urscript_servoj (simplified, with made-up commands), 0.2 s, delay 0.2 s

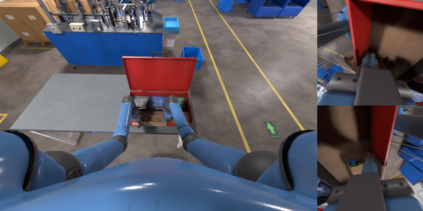R joints -15 18 71 19 -104 103, 455 -42 843, -33 25 -91, -94 -10 31, 2. L joints 1 16 73 15 -109 89, 460 165 840, -33 -25 -91, 94 -9 -32, 3. Torso joints 759. Base. Head 0 58. Camera 99 0 1671, 53 0 -85, 0 -100 0
right: servoj([-0.2576, 0.3154, 1.2336, 0.3389, -1.8101, 1.8015])
right: rq_move(249)
left: servoj([0.0109, 0.2855, 1.2684, 0.2624, -1.8960, 1.5487])
left: rq_move(246)
set_torso([0.759])
set_base([0.000, 0.000, 0.0000])
set_head([-0.0011, 1.0128])

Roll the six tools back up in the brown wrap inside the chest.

right: servoj([-0.2584, 0.3228, 1.1887, 0.3230, -1.7801, 1.7903])
right: rq_move(255)
left: servoj([0.0115, 0.2913, 1.2349, 0.2474, -1.8698, 1.5378])
left: rq_move(251)
set_base([0.000, 0.000, -0.0003])
